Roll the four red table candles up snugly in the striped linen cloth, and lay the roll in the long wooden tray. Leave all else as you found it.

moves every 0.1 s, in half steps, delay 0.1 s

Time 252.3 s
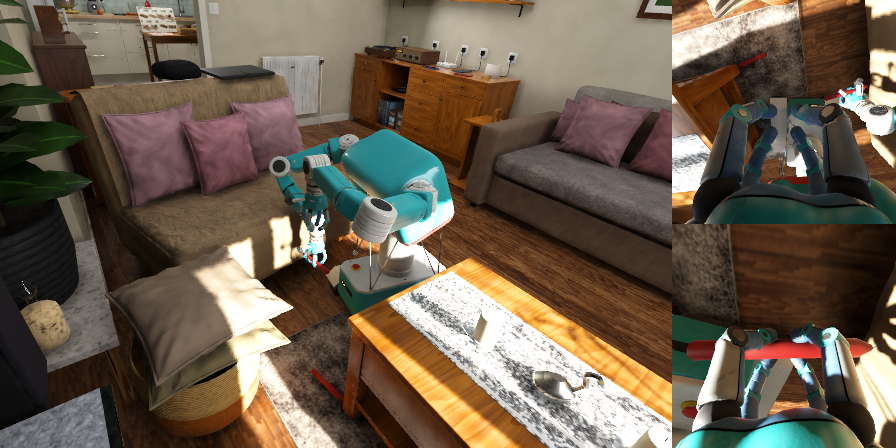C532 R495757582500600500505500600026t500480622i520500622m500520622r480500622e453660619 L496659505499600500407500537027t500520623i519500623m500480623r480500623e538617442

R502498496i485499493m501483492 L506500496
hold
hold
R500500500
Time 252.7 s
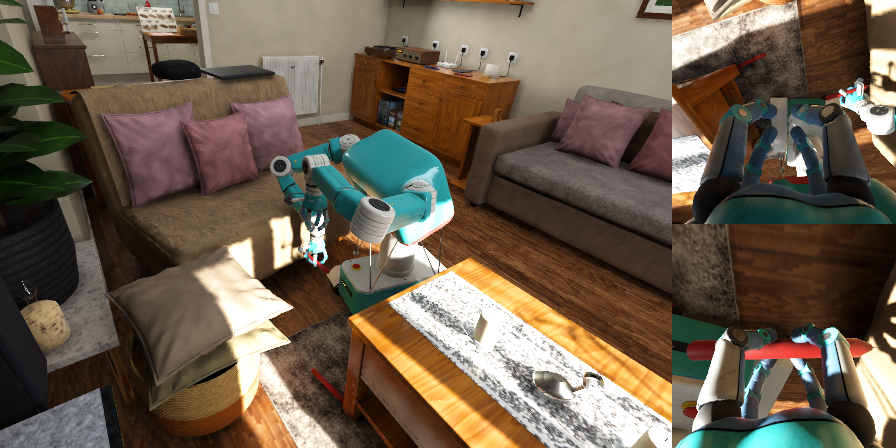C532 R496757583500600500506500600026t500480622i520500622m500520622r480500622e455660621 L496659506500600500407500538027t500520623i519500623m500480623r480500623e537617442

hold
R500502500
hold
R502500500 L504514498t500506500i507500501m500494500r494500500 B500500500
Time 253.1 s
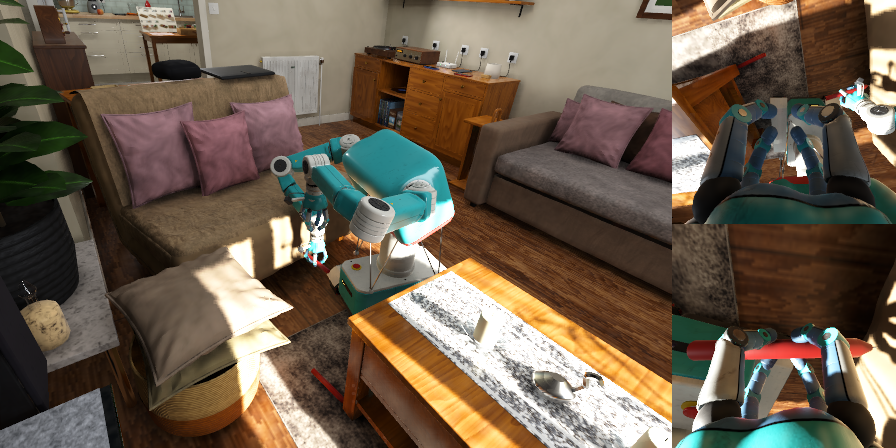C532 R496757583500600500506500600026t500480622i520500622m500520622r480500622e455660621 L496659506499600500408500538027t500520623i519500623m500480623r480500623e537617443

L510550492500496500500t500514500i515500501m500485500r486500500
L516582489498492500500t500513500
R500502496 L513600481498492498500i509500500m500491500
R500500496 L515598483498492498500
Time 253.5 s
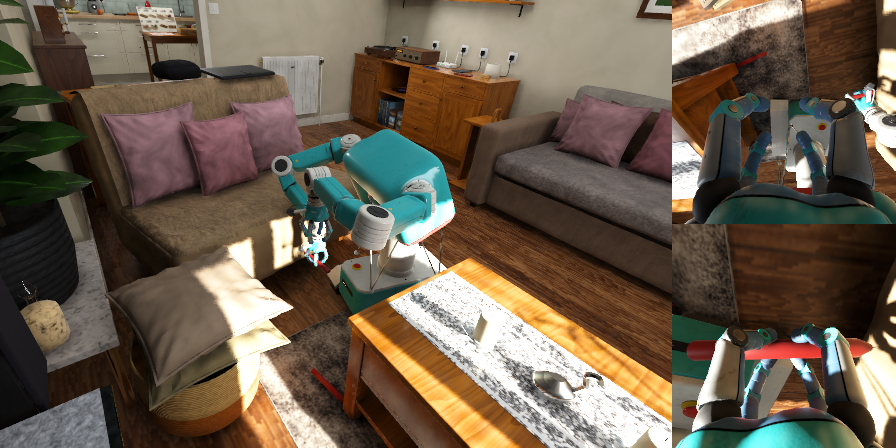C532 R497757584500600500506500600026t500480622i520500622m500520622r480500622e456660622 L498669505500600499407500536049t500531623i530500624m500469623r470500624e538621441

L517598483500492500500
L515600485500492500500e490544504
L515600485498492498500e486542509
L516598487498492498500
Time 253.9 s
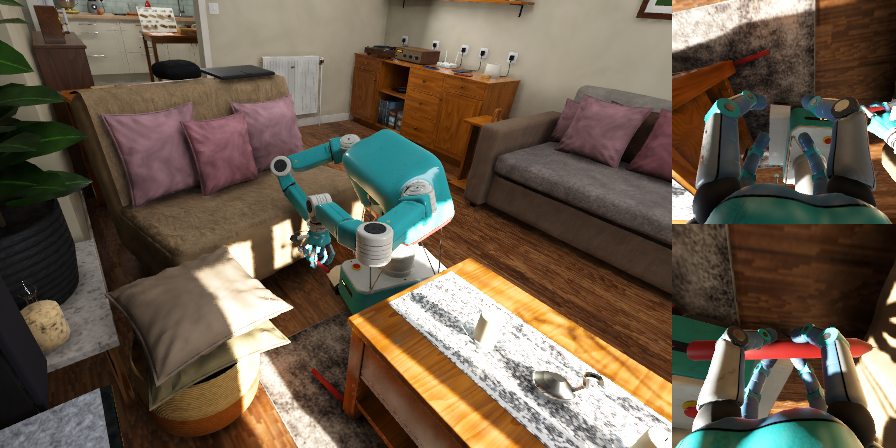C532 R496756583500600500506500600026t500480622i520500622m500520622r480500622e455660621 L501693501501600498404502529055t500534623i534500623m500466623r466500624e540632438

L516598487498492500500
R502502502 L514596488498492500500
L512596488498494500500
L512598488500494498500
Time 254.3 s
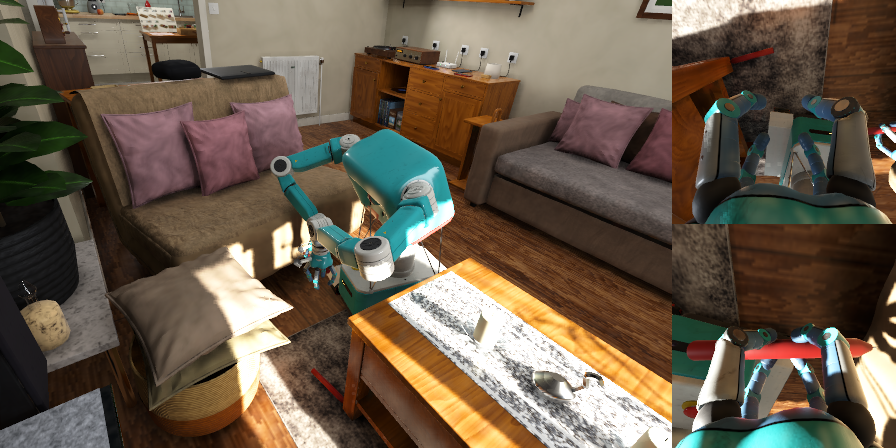C532 R496757583500600500506500600026t500480622i520500622m500520622r480500622e455660621 L504715498503600496403504523055t500534623i534500623m500466623r466500624e541643438

L513600486500492498500e493550516
L515600485498492500500e493548516
L513598486498492500500e495552518
L512586490498494500500e495546520
